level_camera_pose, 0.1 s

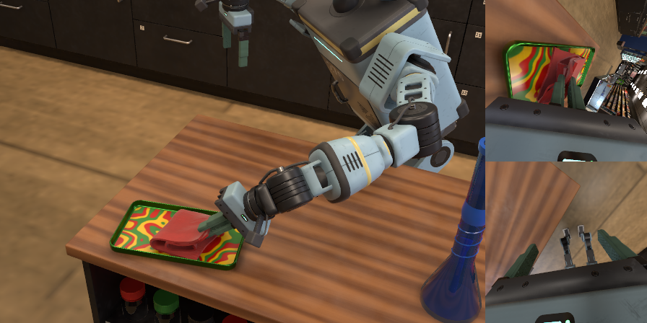R -13 686 1473, 0 100 0, -35 0 94, 110. L -64 834 949, -76 62 17, -61 -78 15, 8. Camera 891, 1 57 82, 100 -1 0
R497672618500600500465500594110 L484708487424562517439422515008

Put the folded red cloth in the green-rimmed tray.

L484708487424562517439422515023
